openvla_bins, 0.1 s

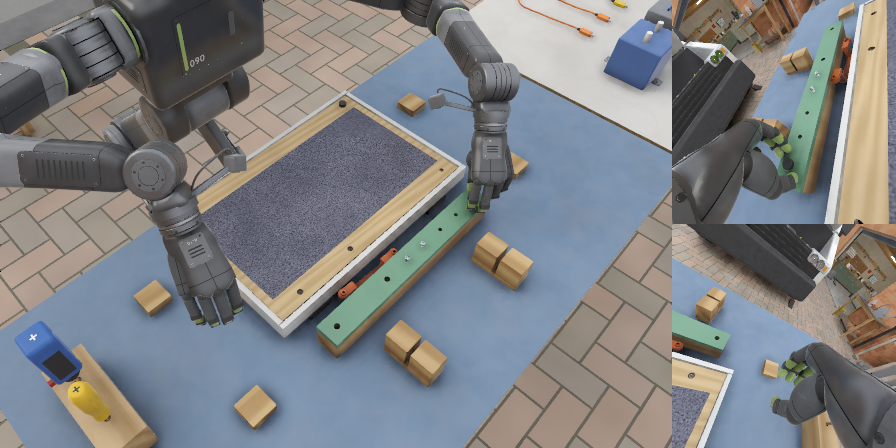R -168 111 822, 1 60 80, 51 69 -52, 30, tips 15 25 124, 21 69 125, 4 70 125, -13 70 121, -28 72 109. L 271 -55 1081, 0 60 80, -1 -80 60, 30, tips 15 -24 125, 24 -70 126, 6 -69 126, -10 -40 66, -21 -39 59. Base. Camera 904, 0 -60 -80

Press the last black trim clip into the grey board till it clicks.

128 128 128 128 128 128 79 128 128 128 128 128 128 128 128 128 128 128 128 128 128 128 128 128 128 128 128 128 80 128 128 128 128 128 128 128 128 128 128 128 128 128 128 128 128 128 128
